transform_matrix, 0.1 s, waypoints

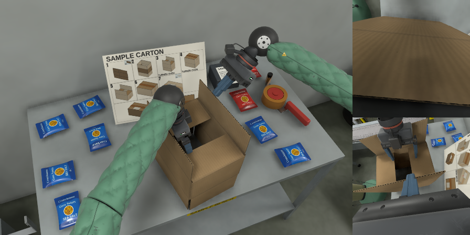R 966 -12 351, -8 69 -72, 99 12 0, 0. L 919 131 240, -1 -22 -98, 100 -1 0, 108. Base. Camera 396 385 1110, 55 -24 -80, -39 -92 2
right matrix: -0.089 0.993 -0.079 0.966 0.715 0.119 0.689 -0.012 0.693 0.005 -0.721 0.351; gripper: 0.000
left matrix: 0.004 1.000 -0.006 0.919 0.976 -0.006 -0.216 0.131 -0.216 -0.005 -0.976 0.240; gripper: 0.108
base: 0.000 0.000 0.000

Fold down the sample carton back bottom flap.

right matrix: -0.100 0.990 -0.099 0.969 0.695 0.141 0.705 -0.011 0.712 0.002 -0.703 0.347
left matrix: 0.005 1.000 -0.007 0.919 0.977 -0.006 -0.215 0.131 -0.215 -0.006 -0.977 0.240
base: 0.001 0.000 0.000
